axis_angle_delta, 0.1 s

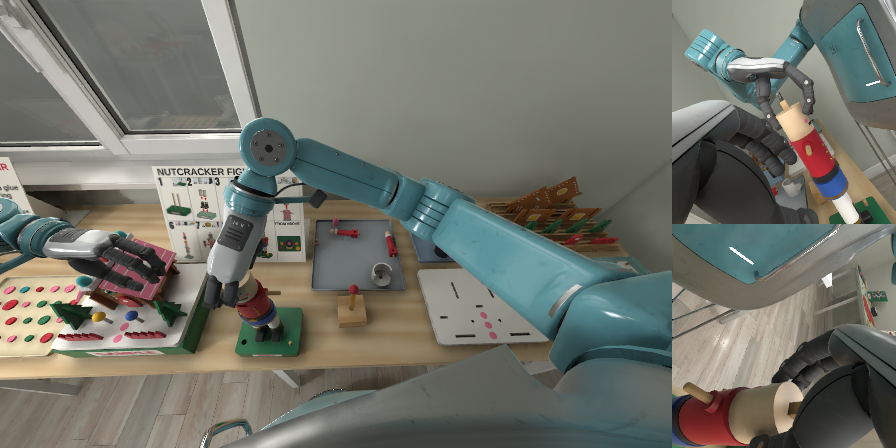R 327 84 287, 16 27 -95, -85 52 0, 46, tips 15 16 124, 24 77 125, 6 78 125. L 391 254 261, -33 -47 -82, 13 84 -53, 43, tips 15 -18 124, 24 -76 126, 7 -76 126. Base. Head -16 48. Camera 111 -22 625, 64 -18 -74, -28 -96 0

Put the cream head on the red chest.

right position: 0.0 0.0 0.0; gripper: 6.1; thumb: 0.0 -0.8 0.0; index: 0.0 0.8 0.0; middle: 0.0 0.8 0.0
left position: 0.0 0.0 0.0; gripper: 4.3; thumb: 0.0 0.0 0.0
